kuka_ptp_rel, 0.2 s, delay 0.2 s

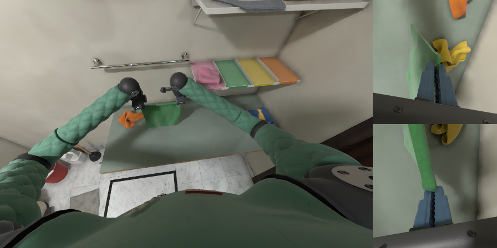R joints 41 27 -51 116 35 -106 145, 708 -49 1036, 32 0 -95, 94 8 32, 3. L joints 41 42 -51 121 43 -98 -33, 700 176 1036, 32 0 -95, 95 -1 32, 5. Torso joints 854. Base. Head -9 54. Camera 135 -9 1603, 57 -9 -82, -15 -99 0

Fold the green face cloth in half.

R: PTP_REL {A1 0.23, A2 0.66, A3 0.43, A4 -0.37, A5 0.22, A6 0.91, A7 0.21}
R: GRIP(0.9)
L: PTP_REL {A1 0.66, A2 -1.04, A3 -0.21, A4 -1.18, A5 -0.32, A6 0.05, A7 -0.05}
L: GRIP(3.5)
